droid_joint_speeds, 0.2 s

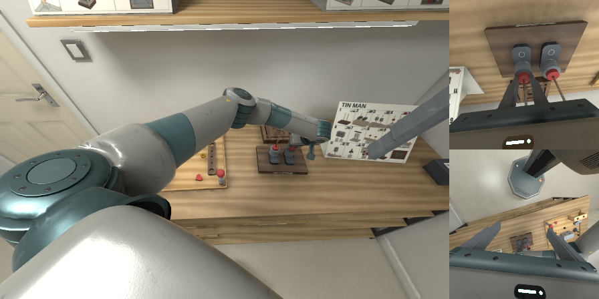R joints 104 36 -64 124 -59 99 -99, 410 -109 1360, -4 19 -98, -26 95 20, 128. L joints 74 9 -102 61 -127 74 -76, 784 111 895, 37 30 -88, -63 78 0, 31. Torso joints 863. Base. Head 36 51. Camera 119 44 1582, 50 37 -78, 59 -81 0

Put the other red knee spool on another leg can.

[0.00, 0.00, 0.00, 0.00, 0.00, 0.00, 0.00, 0.00, 0.00, -0.01, 0.00, -0.01, 0.00, 0.00, 0.00, 0.83, 0.000, 0.000, 0.000, 0.00, 0.00, 0.00]
